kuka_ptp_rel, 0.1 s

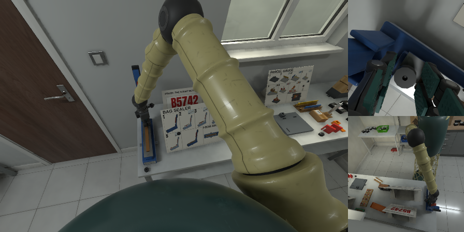R joints 116 -14 23 92 -46 -24 135, 738 108 106, 13 1 -99, -94 -33 -13, 35. Torso joints 802. Base. Head -8 49. Camera 127 -11 847, 65 -9 -76, -13 -99 0

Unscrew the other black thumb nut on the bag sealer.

PTP_REL {A1 0.56, A2 0.07, A3 0.01, A4 0.40, A5 0.57, A6 0.34, A7 1.49}
SET_torso({t1 -4.9})
